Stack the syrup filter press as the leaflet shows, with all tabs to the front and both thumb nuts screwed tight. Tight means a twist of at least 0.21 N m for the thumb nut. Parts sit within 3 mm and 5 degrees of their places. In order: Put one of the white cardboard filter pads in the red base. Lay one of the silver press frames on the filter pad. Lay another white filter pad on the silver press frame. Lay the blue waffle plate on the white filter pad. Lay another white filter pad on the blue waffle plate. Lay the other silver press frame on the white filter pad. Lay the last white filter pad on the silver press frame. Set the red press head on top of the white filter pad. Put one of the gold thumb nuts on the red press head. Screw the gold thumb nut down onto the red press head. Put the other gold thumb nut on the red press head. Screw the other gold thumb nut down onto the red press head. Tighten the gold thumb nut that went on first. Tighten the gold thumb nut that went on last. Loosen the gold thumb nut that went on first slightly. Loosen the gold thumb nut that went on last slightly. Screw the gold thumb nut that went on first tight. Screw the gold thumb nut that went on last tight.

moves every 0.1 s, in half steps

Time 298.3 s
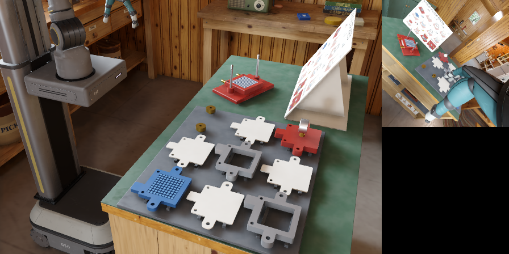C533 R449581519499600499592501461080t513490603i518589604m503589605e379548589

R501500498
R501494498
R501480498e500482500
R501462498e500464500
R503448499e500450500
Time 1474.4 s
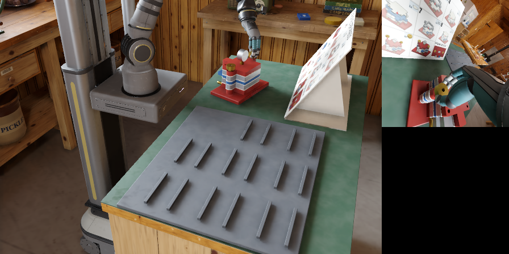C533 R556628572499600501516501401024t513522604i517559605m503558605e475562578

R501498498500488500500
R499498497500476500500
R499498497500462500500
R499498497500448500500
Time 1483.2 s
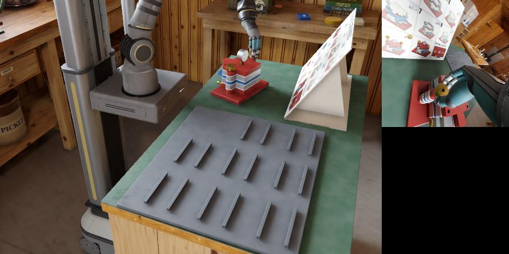C533 R556628572499600501516501401028t513519605i518560606m503559605e475562578

Rt501512497i499493498m500498499
Rt501516496i499490498m500495499
R499498497m500496499
R499498497500496500500t502516495i500488497m500494498
R500498496500488500500
R500498496500476500500t502517496
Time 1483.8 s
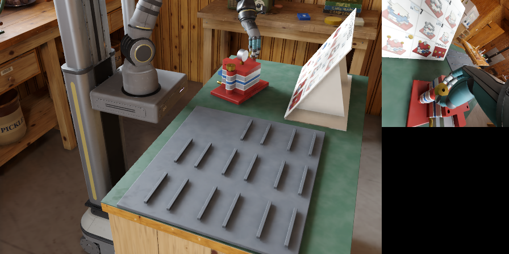C533 R556628572499600501518501402024t513522604i518559605m503558605e474562578

R501498498500462500500i499488497
R501498498500450500500t501514497i499490498m501496499
R501498498500440500500t501512497i499491498m501497499
R499498497500432500500
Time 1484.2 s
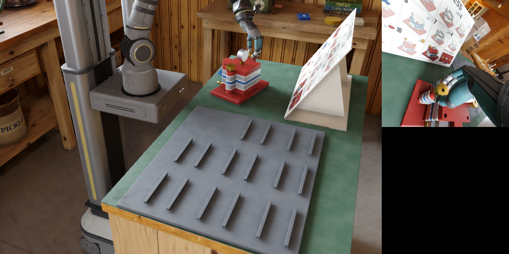C533 R556628572499600500543501410024t513521604i518558605m503557605e469560575

R498498499500428500500t500513497
R500498500500428500500
R500498500500430500500
R501498498500430500500
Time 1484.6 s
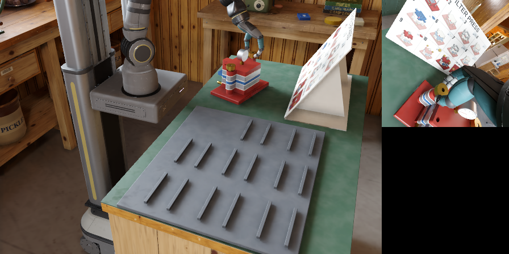C533 R556628572498600499573501432024t513521604i518559605m503557605e461558570

R501500498500428500500
R501500498500428500500
R501498498500428500500
R501498498500428500500
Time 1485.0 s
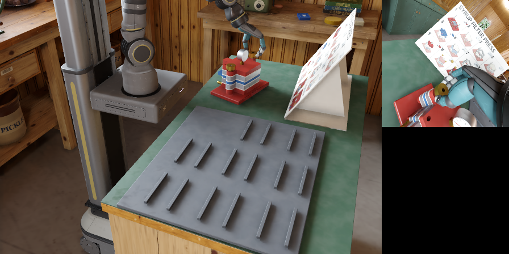C533 R556628572498600499596501473024t512521604i518559605m503558605e456557567

R501498498500428500500
R499498497500428500500
R498498499500428500500
R498498499502428501500
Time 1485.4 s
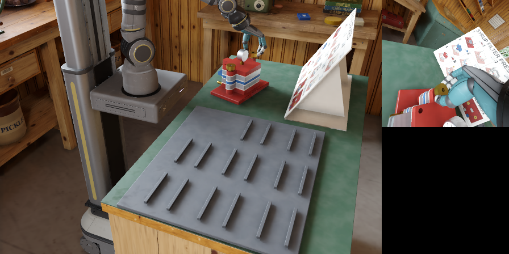C533 R556628572499600498599502515024t513522604i518559605m503558605e456558566

R500498500502428501500m500495499
R500498500501426498500t501515496i500489497
R500498500501426498500t501513497i500490498
R500500500501426498500t501512497i500491498m500496499
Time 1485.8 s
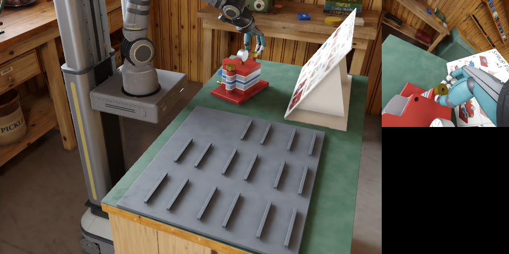C533 R556628572500600498584501555024t512522604i518559605m503558605e462558568

R500500500500428500500
R500500500500428500500
R498500499500428500500t502513496e568522519
R498500499502428501500
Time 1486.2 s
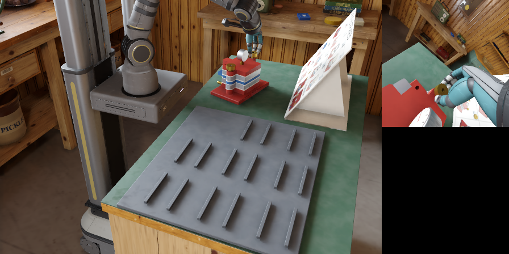C533 R555628572501600498553501585024t512521605i518558605m503557605e473561570

R498500499500428500500t502514496i500490497m501496498
R500500500500428500500t502516495i500489497m501495498
R500500500500428500500t502518494i499488496
R498498499500428500500t502517495i499490497
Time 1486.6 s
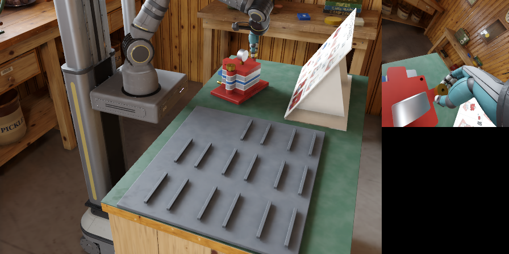C533 R555628572502600499513501599023t513521604i518557605m503557605e484566572

R498498499499430502500t502519495i499489497
R496498498499432502500
R496498498499438502500
R496498500502448501500
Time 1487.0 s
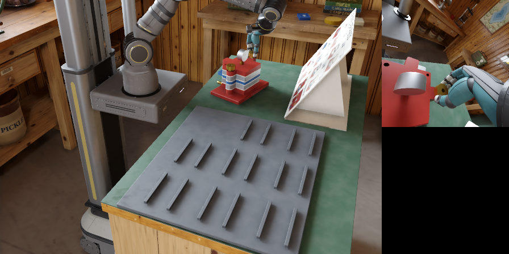C533 R555628572501600499473501596023t512521604i518558605m503557605e492571571

R497498501502460501500
R498498499500474500500
hold
hold
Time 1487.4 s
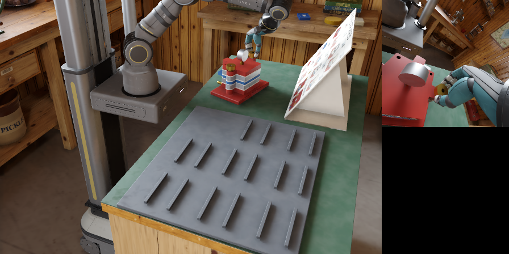C533 R555628572501600500455501589023t513521605i518557605m503556605e496574571

hold
R496498498500500500500t501515496i500492498m500497499
Rt500505499i500497500m500499500
Rt500499500i500501500m500501500
Rt500499500i500501500
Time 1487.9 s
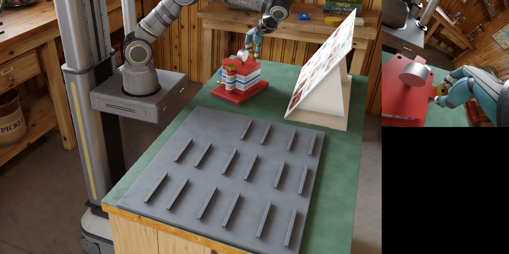C533 R555628572501600500454501589026t512519605i518558605m503557605e496574571

R498498499t500499500i500502500m500502500
Rt501499500i500503500m500503500
Rt501495500i500506500m500506500
Rt501491499i500508500m500508500
Rm500507500
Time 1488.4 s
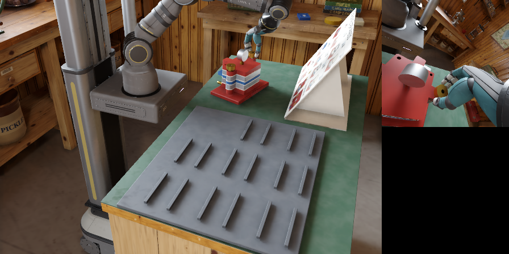C533 R555627572501600500454501589037t513514605i518564605m503563605e496574571

Rt500496500
Rt500500501
Rt500501500
R499500497500502500500
R499500497500512500500t500501500
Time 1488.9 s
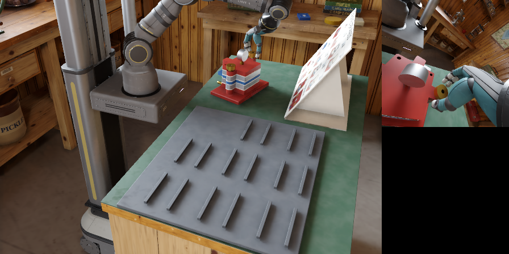C533 R555627572501600500455501589044t513511604i518567605m503567605e496574571

R499500497500526500500e486488507
R500500500500546500500
R500500500500564500500
R500498500500582500500
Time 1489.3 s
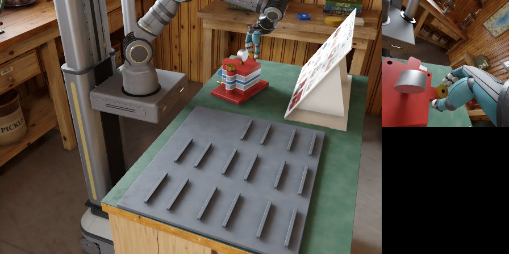C533 R555628572501600499476501597043t513511605i518567605m503567605e492571572

R500498500500594500500
R500498500501600498500
R498498499501602498500
R499498497501602498500
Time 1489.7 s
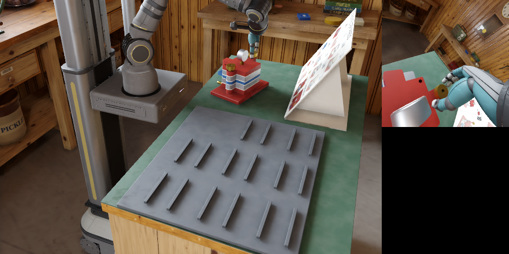C533 R555628573501600498526501597043t513511605i518567605m503567605e479563572

R499498497500602500500
R501498498500604500500
R501498498500604500500
R501498498500600500500
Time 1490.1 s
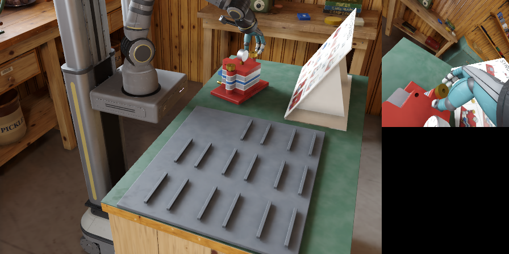C533 R555628573499600498577502564043t513511605i518567605m503567605e463558568

R502498496500596500500
R501498498499594497500
R503498499499592497500
R502498501499594497500
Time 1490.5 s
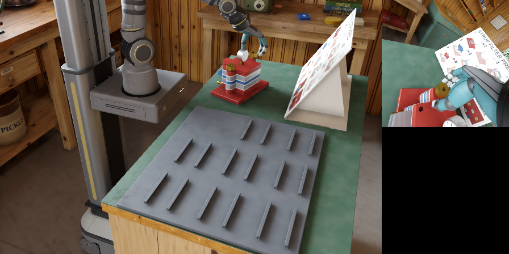C533 R555628572498600499599502512043t513511605i518567605m503567605e455557565

R503498499501598498500
R503496499499602497500
R503496497499604497500
R505498498498606499500
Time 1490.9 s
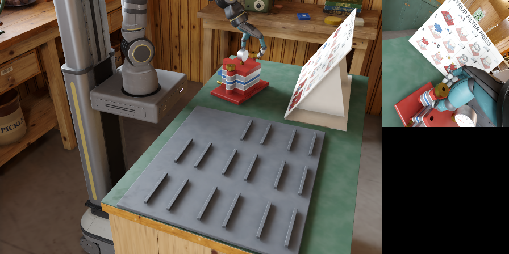C533 R556628572498600500587502450043t513511605i518567605m503567605e458558569

R503500497498606499500
R503500497498602499500
R501500498500592500500
R501500498500576500500e556520538
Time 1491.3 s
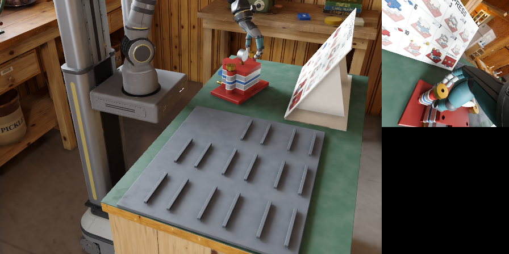C533 R556627572499600501543501410043t513511605i518567605m503567605e469560574

R499500497499558502500
R499498497499538502500
R499498497500520500500
R499500497500508500500
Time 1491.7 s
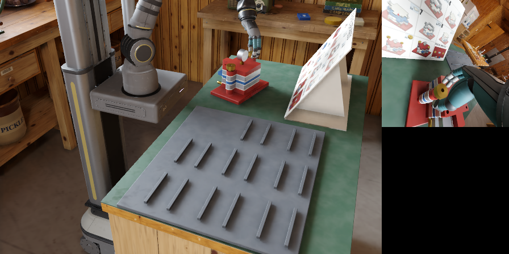C533 R556627572499600501516501401043t513511605i518567605m503567605e475562578

hold
R501500498
hold
hold
Rt500505500i500494500m500495500
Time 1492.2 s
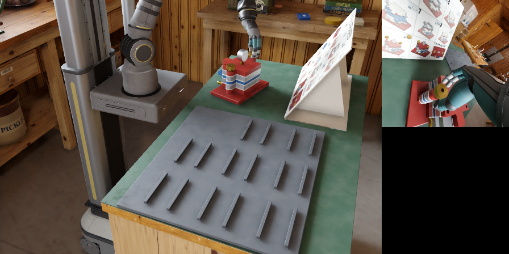C533 R556627572499600501515501401043t513511605i518567605m503567605e475562579

Rt500511500i500489500m500489500
Rt500512500i500488500m500489500
Rt500505500i500498500m500495500
Rt500503499i500498499m500501500
Rt501509497i499494498m500501499
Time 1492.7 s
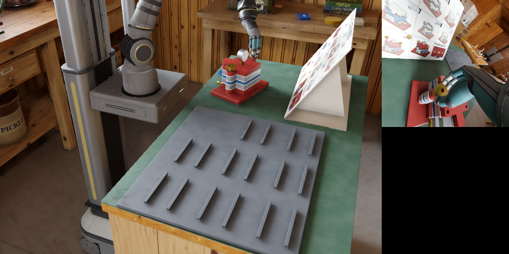C533 R556627572499600501516501401027t513519605i518560606m503558605e475562579

Rt501514496i499490498m501498499
Ri499490498
R499498497500496500500t501515496i500487497m500495499
R499498497500488500500t501515496m500494499
R499498497500474500500t501516496
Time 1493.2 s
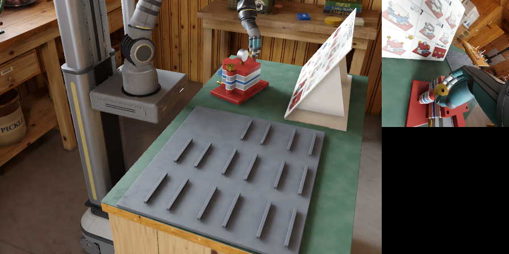C533 R556628572499600500519501402024t513521604i518558605m503557605e474562578

R499498497500462500500i499487497
R501498498500450500500t501517495
R499500497500440500500t501518494
R499500497500432500500t500518495i499487496
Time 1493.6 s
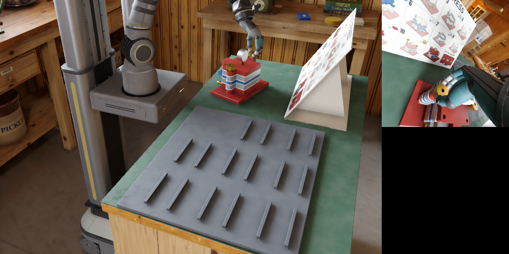C533 R557627572498600500548501412024t514521604i518558606m503557605e469560575

R499500497502428501500
R499500497502428501500
R499500497502428501500
R499500497500428500500
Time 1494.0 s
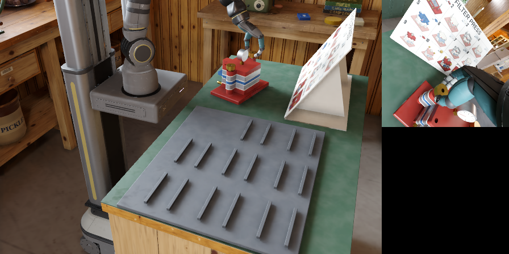C533 R556628572498600500580501440024t513521604i518558605m503557605e461558570

R499500497500428500500
R497500497500430500500
R497500497502430501500
R497498497502428501500
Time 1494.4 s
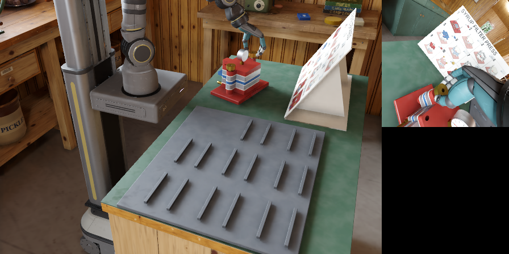C533 R556627572498600499596501473023t514522604i518558605m503558605e456558567

R499500497502428501500
R499500497501428498500
R499502497500428500500t500516495m500494497
R499502497500428500500
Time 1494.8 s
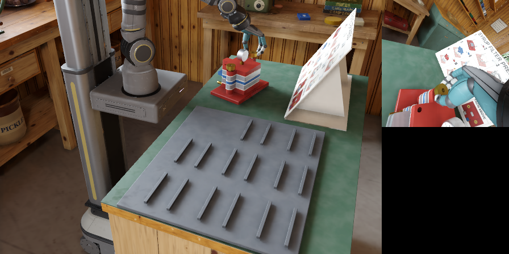C533 R556627573499600498599501515023t513522604i518558605m503558605e456558565

R501500498502428501500
R501500498502428501500
R501500498502428501500
R501500498502428501500
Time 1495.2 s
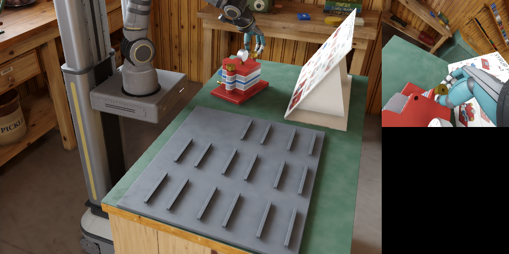C533 R556627573500600498581502559023t513522604i518558605m503558604e462558568

R501498498502428501500
R501498498502426501500
R501500498502426501500e569522522
R501500498500428500500
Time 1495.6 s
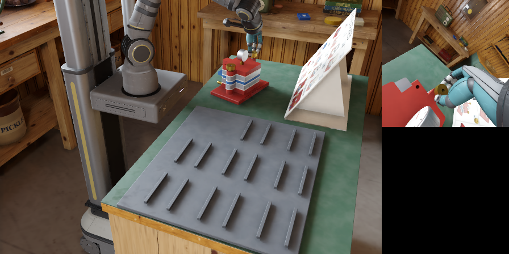C533 R555627572500600498549501587023t513522604i518558605m503558604e473561571

R501500498500428500500
R501500498500428500500
R501500498502428501500
R500500500502430501500
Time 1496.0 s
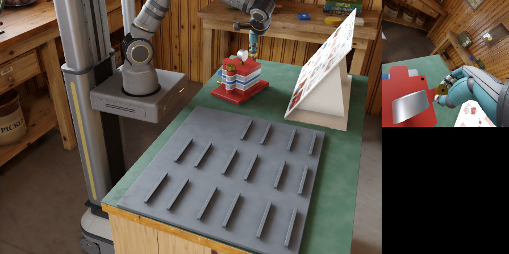C533 R555627572501600499508501600023t513522604i518558605m503557604e484566572

R500500500502430501500
R500500500500432500500
R500500500500436500500t499517495m501495499e544534504
R500500500500448500500
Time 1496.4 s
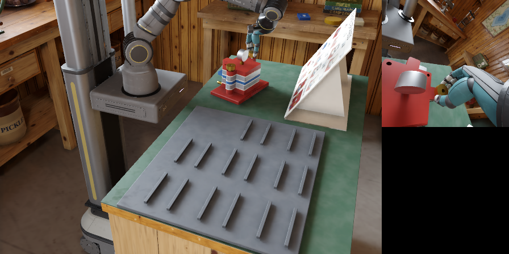C533 R555627572502600499469501595023t513521604i518557605m503557604e492571572

R501500498500460500500
R501502498500474500500
R501500498500486500500
hold
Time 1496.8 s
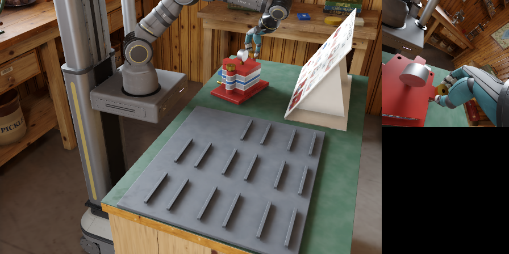C533 R555627572502600500455501589023t512521604i518557605m503557605e496575572

R500500500
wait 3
R501498498
R501496498
R501494498
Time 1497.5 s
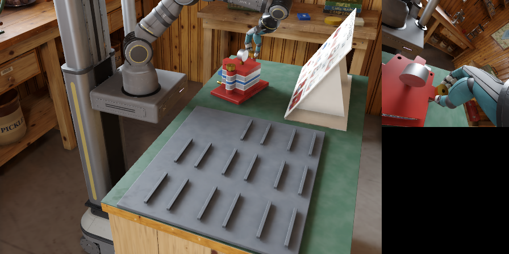C533 R555627572502600500455501589023t512521604i518557605m503558605e496575572

hold
hold
hold
hold
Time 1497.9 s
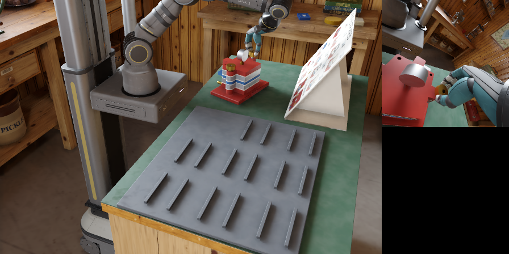C533 R555627572502600500455501589020t512523604i518555605m504557605e496575572

Rt502516496i500489497m500493498
R500500500
R500502500
R500504500
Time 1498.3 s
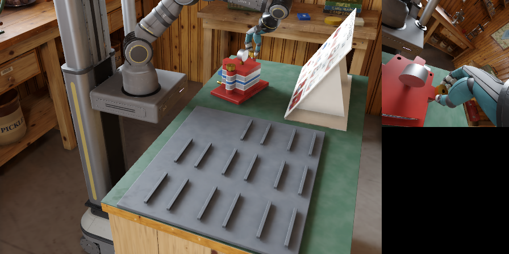C533 R555627572502600500455501589020t512523604i519555605m503556605e496575572

R500504500
Rt503517495
hold
hold
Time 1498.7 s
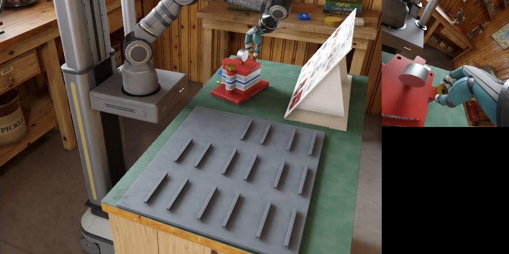C533 R555627572502600500455501589020t513523604i519555605m503556605e496574572

hold
hold
R501502498500508500500
R501502498500518500500
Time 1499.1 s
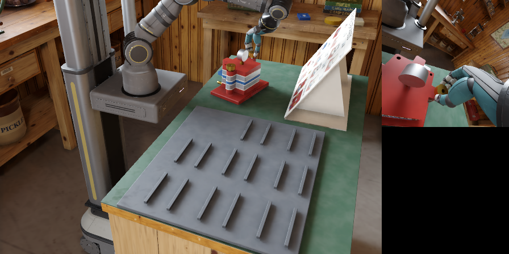C533 R555627572502600500457501590020t513523604i519555605m503556604e496574572

R501502498500532500500
R501502498500544500500
R501502498500558500500
R501502498500566500500
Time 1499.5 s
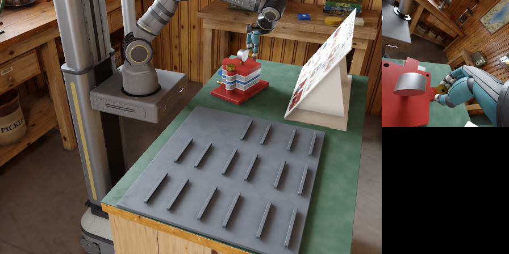C533 R555627572502600499482501598020t513523604i519555605m503556604e492571572

R501502498500570500500
R501502498500572500500e449468506
R501502498500572500500
R501502498502572501500
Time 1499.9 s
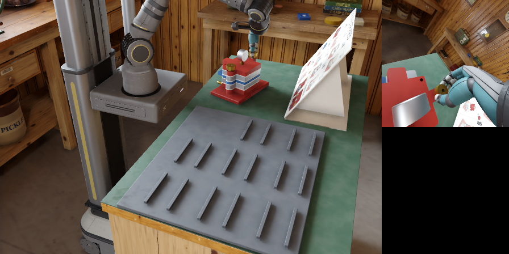C533 R555627572501600498524501597020t513523604i519555605m503556604e483565572

R500502500502572501500
R500500500500572500500
R501500498500572500500
R501500498500570500500
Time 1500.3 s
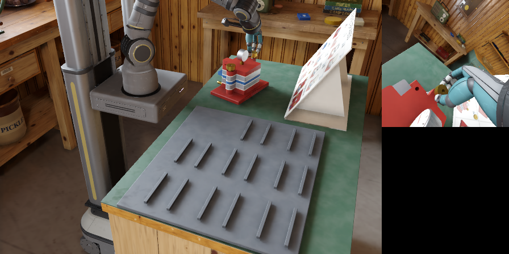C533 R555627573500600498562501578020t513523604i519555605m503556605e471560571

R501500498500570500500
R501500498500570500500
R502502496500572500500
R500502496500572500500
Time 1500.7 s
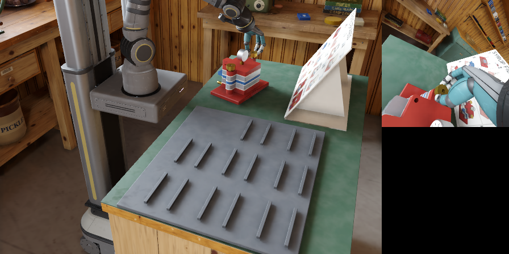C533 R556627573499600498589501546020t513523604i519555605m503556605e461558567

R500502496500572500500
R499502497500572500500
R499502497500572500500i498489497m500493497
R501502498500572500500
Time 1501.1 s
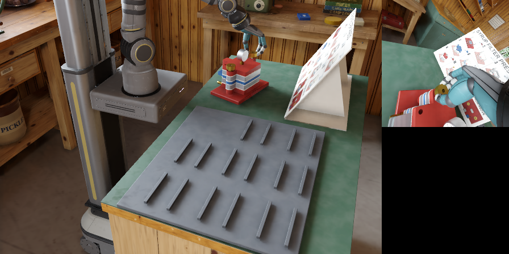C533 R556627573499600499600501505020t513524604i519556605m503556605e456557565

R499502497500572500500
R500502496500572500500
R500502496500572500500
R500500496500572500500
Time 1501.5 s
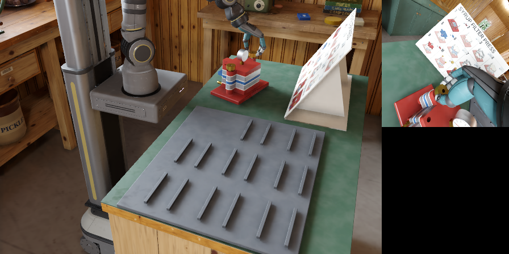C533 R556627573499600500593501464020t513524604i518556605m503557604e456557567

R500500496499574502500
R500500496499574502500
R500502496499574502500
R498502495497574501500
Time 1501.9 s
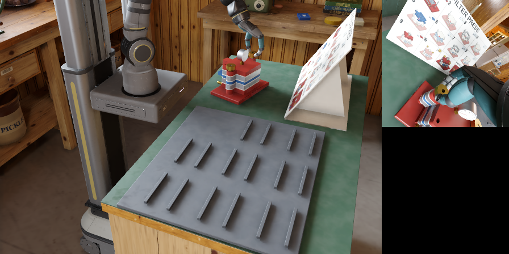C533 R557627572499600501570501428020t514524604i518556605m503556604e462558571

R497502497497572501500
R496502498500572500500t500516495i499488496
R496502498500566500500
R496502498500560500500
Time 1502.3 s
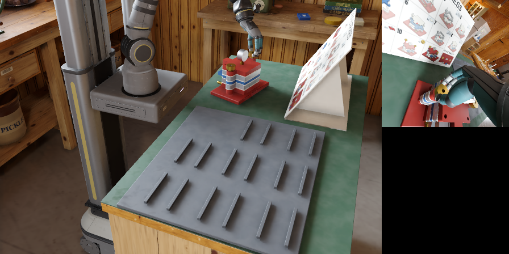C533 R557627572499600501539501408020t514524604i518556605m503556604e470560575

R496502498499548502500
R496502498501536503500
hold
Rt499515495
